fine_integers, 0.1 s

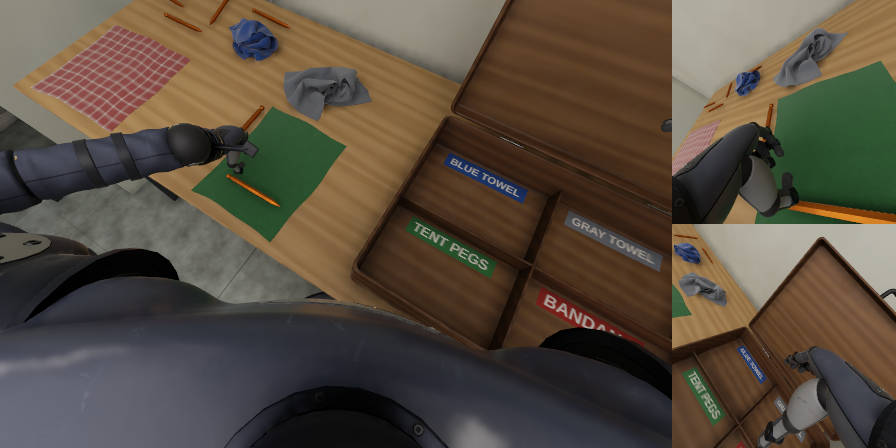R 326 -332 397, 0 0 -100, 100 0 0, 96, tips 15 -12 123, 21 106 124, 4 106 125, -13 107 122, -28 104 102. L 466 312 45, 0 -1 -100, -100 -9 0, 13, tips 18 -27 107, 18 -67 108, 7 -43 74, -10 -40 66, -21 -39 60. Base. Head 10 69. Camera 105 10 641, 36 6 -93, 17 -98 0
32560,-33245,39662,22217,22212,4,9600,1496,-1197,12309,2112,10565,12424,395,10618,12530,-1255,10668,12163,-2816,10435,10223,46625,31239,4514,23117,-21151,98,1340,1792,-2678,10691,1781,-6694,10823,659,-4342,7389,-1018,-3987,6604,-2125,-3865,5989,0,0,0,1737,11987

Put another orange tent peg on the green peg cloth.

32588,-33245,39651,22218,22214,1,9600,1493,-1193,12310,2112,10562,12425,393,10616,12531,-1256,10666,12164,-2816,10434,10224,48532,31992,4803,24751,-19308,-1,1329,1793,-2693,10629,1782,-6701,10819,660,-4343,7400,-1024,-3985,6587,-2093,-3858,5997,0,0,0,1734,11986
